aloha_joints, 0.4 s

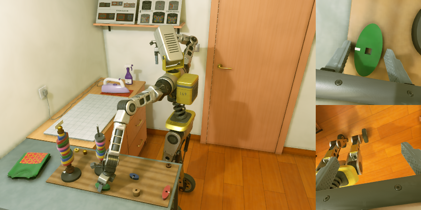R joints 1 118 36 120 -47 103 -136, 273 -297 1256, 0 0 -100, 0 -100 0, 110. L joints 122 75 132 57 54 49 -113, 165 732 867, 37 4 -93, 10 -99 0, 60. Torso joints 482. Base. Camera -535 1504 1894, 37 -80 -47, -91 -41 -2
[2.137, 1.314, 2.300, 1.000, 0.946, 0.847, -1.977, 0.54, 0.015, 2.054, 0.631, 2.092, -0.812, 1.804, -2.368, 1.00, 0.482, 0.000, 0.000, 0.000]

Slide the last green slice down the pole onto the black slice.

[2.137, 1.314, 2.301, 1.000, 0.946, 0.847, -1.976, 0.30, 0.015, 2.054, 0.631, 2.092, -0.813, 1.804, -2.368, 1.00, 0.482, 0.000, 0.000, 0.000]
